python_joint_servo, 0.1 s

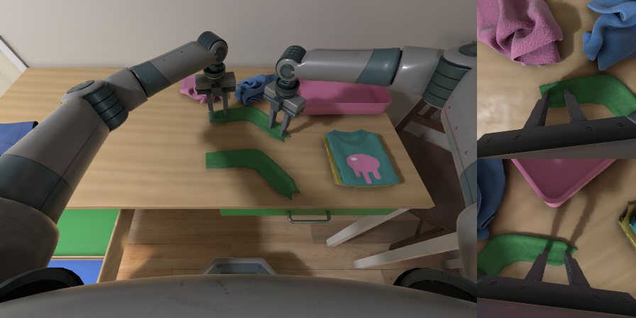R joints 84 29 -101 91 84 -76 110, 637 -142 776, 0 0 -100, -72 -69 0, 40. L joints 71 14 -74 68 68 -92 58, 714 76 775, 0 0 -100, 14 -99 0, 38. Torso joints 653. Base. Head 0 57. Camera 127 0 1364, 54 0 -84, 0 -100 0
right.servo_j([1.466, 0.504, -1.762, 1.591, 1.469, -1.333, 1.914])
right.gripper.move(0.040)
left.servo_j([1.231, 0.253, -1.298, 1.188, 1.192, -1.612, 1.018])
left.gripper.move(0.038)
torso.move(0.653)
base.move(0.000, 0.000, 0.000)
head.move(0.001, 0.994)

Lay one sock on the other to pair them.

right.servo_j([1.459, 0.503, -1.764, 1.587, 1.464, -1.328, 1.912])
left.servo_j([1.226, 0.249, -1.300, 1.179, 1.188, -1.606, 1.014])
